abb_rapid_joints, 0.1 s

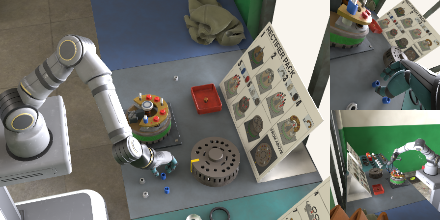R joints 163 -49 110 111 94 68 -109, 452 -203 40, 0 0 -100, 97 23 0, 24, tips 13 21 104, 20 57 105, 6 57 105. Torso joints 495. Base. Camera 315 -1001 1279, 12 64 -76, 98 -21 -2
MoveAbsJ [163.2,-48.8,110.1,111.5,94.1,68.0,-108.9], vmax, fine, tool0;
g_MoveTo 23.7;
Set_thumb [12.8,20.9,104.2];
Set_index [19.6,57.2,104.9];
Set_middle [5.7,57.3,104.6];
Set_torso [495.2];
Set_base [0.0,0.0,0.0];

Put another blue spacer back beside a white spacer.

MoveAbsJ [163.1,-49.2,110.5,111.9,95.1,67.2,-108.7], vmax, fine, tool0;
g_MoveTo 23.4;
Set_thumb [12.9,20.9,104.1];
Set_index [19.6,57.3,104.9];
Set_middle [5.8,57.4,104.5];
